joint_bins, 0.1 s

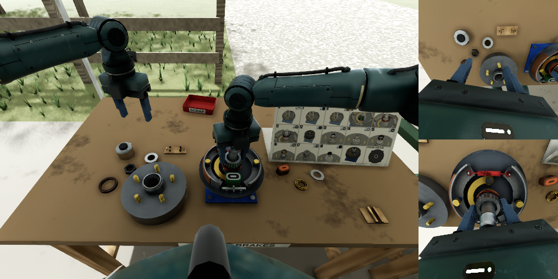R joints 95 23 -106 94 94 -76 55, 464 -68 925, 0 0 -100, 25 -97 0, 53. L joints 99 36 -96 78 97 -91 26, 548 212 1016, 0 0 -100, -26 -97 0, 68. Torso joints 406. Base. Head 0 44. Camera 112 0 1338, 72 0 -70, 0 -100 0

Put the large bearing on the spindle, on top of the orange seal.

129 127 125 127 129 131 128 97 128 128 128 128 128 128 128 158 128 128 128 128 128 128
